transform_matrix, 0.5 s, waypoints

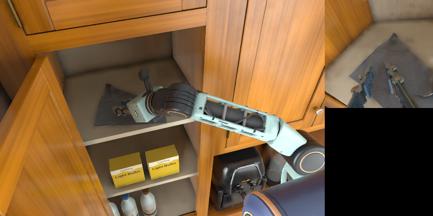R 434 417 1595, 72 49 -50, 56 -83 -1, 27. Camera -175 399 2070, 76 -14 -64, -24 -97 -7
matrix: 0.414 0.562 0.716 0.434 0.274 -0.827 0.491 0.417 0.868 -0.008 -0.497 1.595; gripper: 0.027

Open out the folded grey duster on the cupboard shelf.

matrix: 0.408 0.584 0.702 0.437 0.277 -0.812 0.514 0.422 0.870 -0.015 -0.493 1.578
